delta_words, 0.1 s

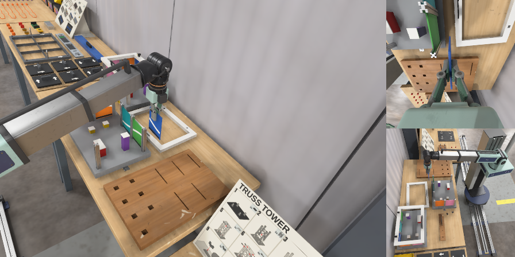R -59 626 853, 1 100 0, 79 0 62, 3. Base. Camera 805, 9 61 78, 99 -15 0

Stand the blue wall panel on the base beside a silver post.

R left 44 up 26 away 40 tipaway 0 close 3 B500500500
